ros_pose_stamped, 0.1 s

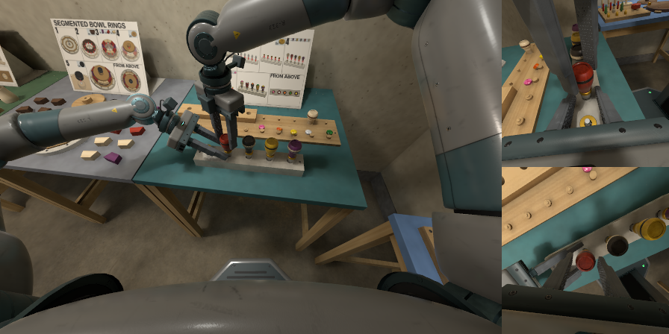R 507 76 103, 0 0 -100, -69 -73 0, 54. L 508 84 50, -11 -84 -53, -99 13 0, 42. Base. Camera 129 2 470, 59 0 -80, 0 -100 0
right_pose: {position: {x: 0.5071, y: 0.0760, z: 0.1025}, orientation: {x: 0.929, y: -0.371, z: 0.000, w: 0.000}}
right_gripper: {position: 0.0536}
left_pose: {position: {x: 0.5085, y: 0.0841, z: 0.0501}, orientation: {x: 0.576, y: -0.659, z: 0.319, w: 0.364}}
left_gripper: {position: 0.0421}
base: {forward: 0.0000, left: 0.0000, turn_left: 0.000}

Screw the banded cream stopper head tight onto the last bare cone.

right_pose: {position: {x: 0.5072, y: 0.0754, z: 0.1145}, orientation: {x: 0.930, y: -0.369, z: 0.000, w: 0.001}}
left_pose: {position: {x: 0.5102, y: 0.0945, z: 0.0561}, orientation: {x: 0.576, y: -0.659, z: 0.319, w: 0.364}}
base: {forward: -0.0002, left: 0.0000, turn_left: 0.000}
